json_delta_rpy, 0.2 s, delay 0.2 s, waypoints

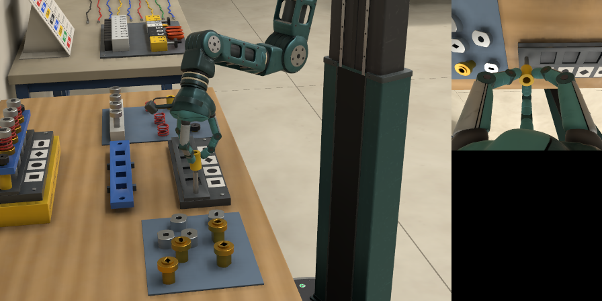R 472 87 967, -2 -1 -100, -81 -58 2, 21, tips 0 -19 151, 16 9 151, -16 9 150. Base. Camera 1220 1391 1627, -49 -77 -40, -84 54 -1

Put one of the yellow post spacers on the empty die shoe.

{"arm": {"position": {"x": -0.9, "y": -0.3, "z": -12.7}, "rotation": {"roll": 0.7, "pitch": -0.9, "yaw": -0.6}, "grip": 0.04, "thumb": {"thumb_x": 0.0, "thumb_y": 7.9, "thumb_z": -3.7}, "index": {"index_x": -10.2, "index_y": -5.8, "index_z": -4.7}, "middle": {"middle_x": 10.6, "middle_y": -5.8, "middle_z": -5.1}}}
